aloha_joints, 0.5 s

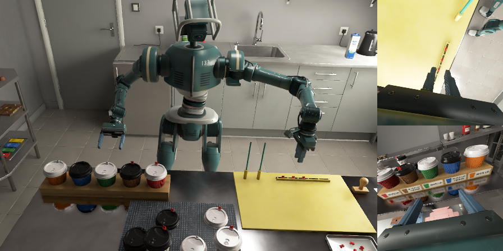R joints -49 35 20 132 10 -20 29, 362 -370 84, 93 0 -37, 0 -100 1, 89. L joints 70 70 -68 83 -97 93 -72, 467 473 145, 0 0 -100, -99 -11 0, 22. Torso joints 503. Base. Camera 1484 25 898, -85 -2 -52, -4 100 3
[1.223, 1.219, -1.182, 1.450, -1.694, 1.615, -1.258, 0.20, -0.849, 0.602, 0.345, 2.302, 0.179, -0.355, 0.509, 0.80, 0.503, 0.000, 0.000, 0.000]

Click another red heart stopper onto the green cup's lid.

[1.223, 1.219, -1.183, 1.449, -1.694, 1.615, -1.259, 0.20, -0.851, 0.603, 0.346, 2.303, 0.179, -0.354, 0.509, 0.80, 0.503, -0.002, 0.004, 0.023]
